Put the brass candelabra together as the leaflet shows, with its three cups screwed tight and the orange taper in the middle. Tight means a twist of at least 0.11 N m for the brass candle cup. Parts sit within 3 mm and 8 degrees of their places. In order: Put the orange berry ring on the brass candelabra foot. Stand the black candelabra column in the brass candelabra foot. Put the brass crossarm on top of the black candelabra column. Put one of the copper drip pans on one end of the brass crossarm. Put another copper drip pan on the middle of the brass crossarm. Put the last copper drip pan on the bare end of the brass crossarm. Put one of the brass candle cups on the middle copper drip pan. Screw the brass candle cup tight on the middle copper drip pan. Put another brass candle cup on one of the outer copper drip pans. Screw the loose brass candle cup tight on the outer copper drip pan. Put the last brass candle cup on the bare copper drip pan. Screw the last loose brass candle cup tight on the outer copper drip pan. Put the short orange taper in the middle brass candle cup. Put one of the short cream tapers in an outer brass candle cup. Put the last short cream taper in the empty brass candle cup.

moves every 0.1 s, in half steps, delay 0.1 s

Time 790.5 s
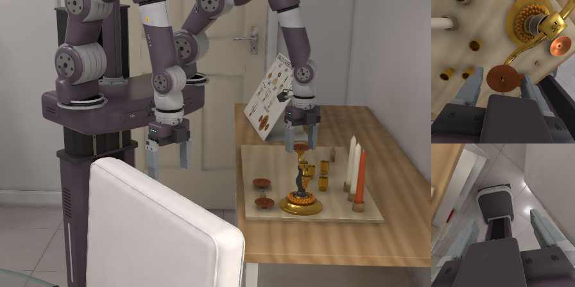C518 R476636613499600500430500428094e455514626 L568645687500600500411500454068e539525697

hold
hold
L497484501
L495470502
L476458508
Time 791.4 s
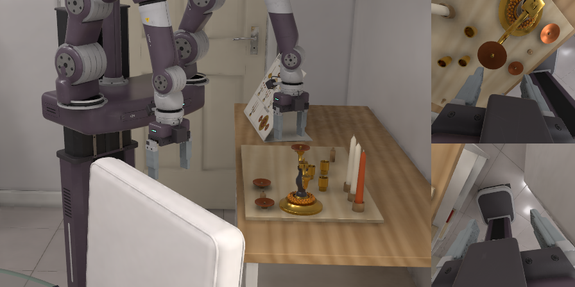C518 R476636613499600500430500428094e455514626 L557635690501600500411500454068e530516700

L428554522501498503500
L447578517501498503500
Re499500502 L464590510e569570476
L476594506500498500500e572584473
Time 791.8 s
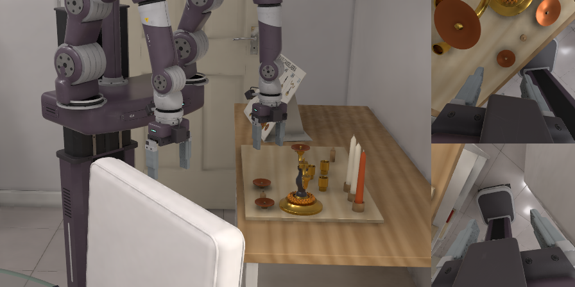C518 R476636613499600500430500428094e455514626 L543650695500600500412500452068e535524698

L484592503e564590477
L489578502498498499500
L493558502
L497530501
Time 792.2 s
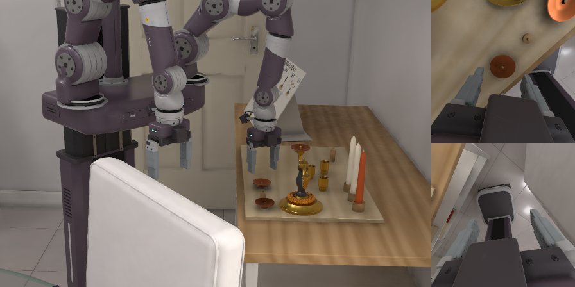C518 R476636613499600500430500428094e454514626 L541667695499600500413499451068e545541694

hold
L498498499
hold
L497502501
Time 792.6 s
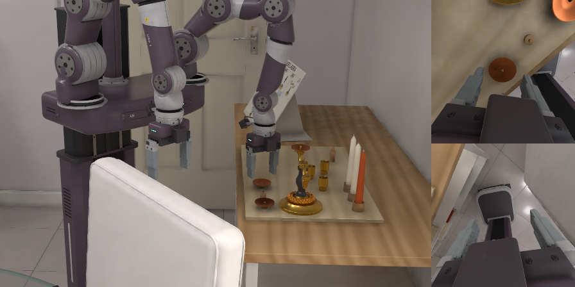C518 R476636613499600500430500428094e454514626 L541669695500600500413499451068e546542694

L500516500
L500532500
L500534500
L498528499
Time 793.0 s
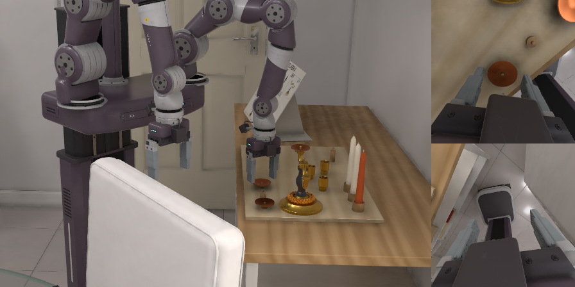C518 R476636613499600500430500428094e454514626 L541674695499600500413499451068e548548694

L497514501
hold
hold
L498498499501500498460
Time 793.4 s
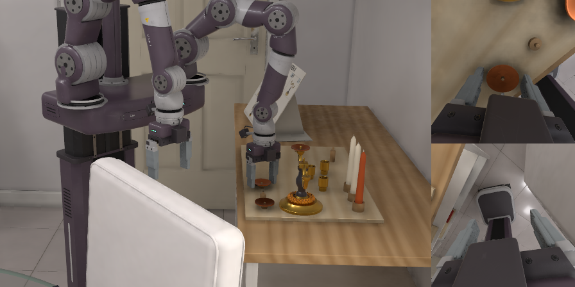C518 R476636613499600500430500428094e454514626 L541676695500600500413499451068e549550693

L498498499500500500460
L497498501500500500460
L497498501500500500490
L497496501500500500490
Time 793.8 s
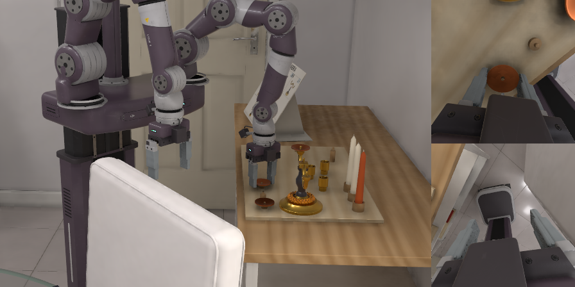C518 R476636613499600500430500428094e454514626 L541676695500600500413500451054e549550693

L498490499500500500490
L498480499
L498472499
L500468500
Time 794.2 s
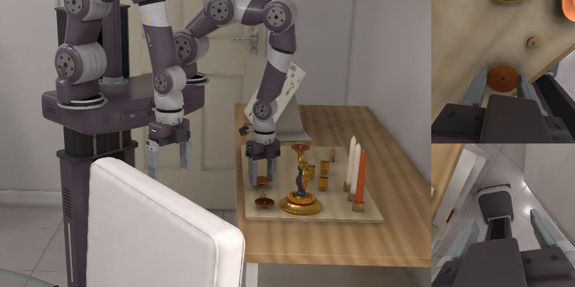C518 R476636613499600500430500428094e454514626 L541674695500600500413500451054e548548693

L497478501
hold
hold
L500498500
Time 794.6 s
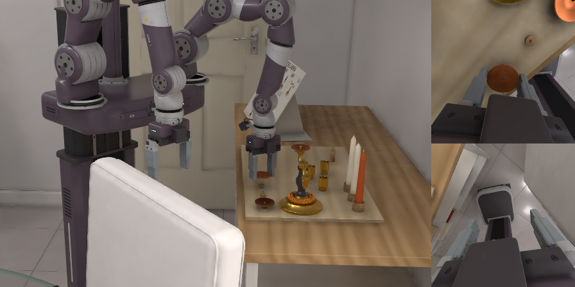C518 R476636613499600500430500428094e454514626 L541670695500600500413500451054e546544694

L498494499
L496478492500502500500
L497460486500504500500
L503438469500508500500
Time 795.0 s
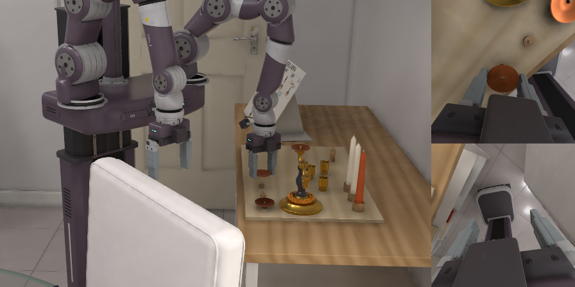C518 R476636613499600500430500428094e454514626 L541667694500600500412500452054e545542694

L509424452500512500500
L520422441500514500500
L530428436500514500500
L540434434500514500500
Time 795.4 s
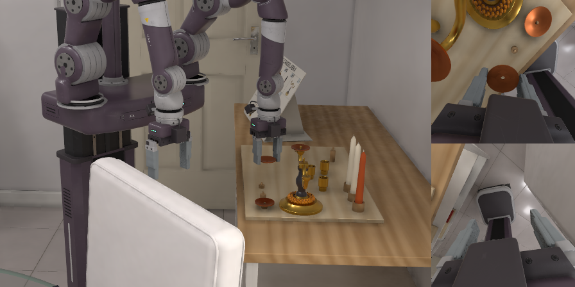C518 R476636613499600500430500428094e454514626 L545650682500600500408500461054e534525689

L547440430500516500500
L555446427500516500500
L557454427500514500500
L561464429498514499500
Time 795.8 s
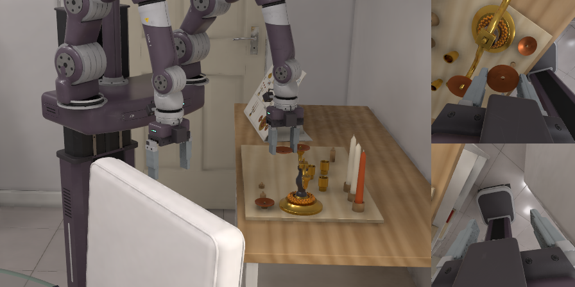C518 R476636613499600500430500428094e454514626 L554640669500600501405500470054e530520686

L562476431498512499500
L552494445500510500500
L535510462500506500500
L518512481498504499500
